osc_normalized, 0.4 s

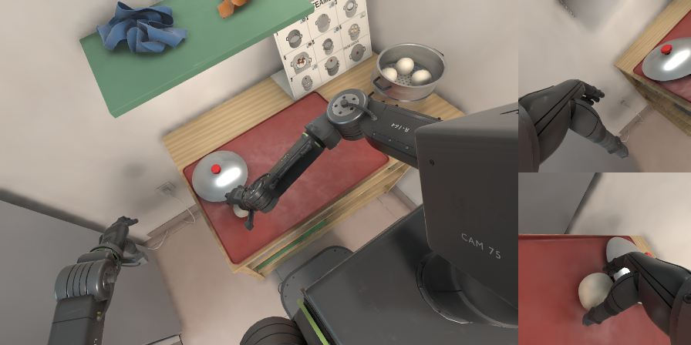R 441 139 28, 0 0 -100, 87 49 0, 76, tips 13 -5 105, 20 84 106, 6 84 106, -8 34 55, -18 33 50. L 449 406 208, 9 -1 -100, -99 14 -9, 81, tips 13 10 103, 18 -89 104, 3 -90 105, -11 -90 102, -24 -88 86. Base. Camera 133 146 793, 44 -15 -89, -53 -84 -13

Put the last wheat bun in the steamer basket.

[0.002, -0.004, -0.001, 0.000, 0.000, 0.000, -0.89, 0.000, 0.000, 0.000, 0.000, 0.000, 0.000, 0.000, 0.000, 0.000, 0.000, 0.000, 0.000, 0.000, 0.000, 0.000, 0.000, 0.000, 0.000, 0.000, 0.000, 0.000, -1.00, 0.000, 0.000, 0.000, 0.000, 0.000, 0.000, 0.000, 0.000, 0.000, 0.000, 0.000, 0.000, 0.000, 0.000, 0.000, 0.000, 0.000, 0.000]
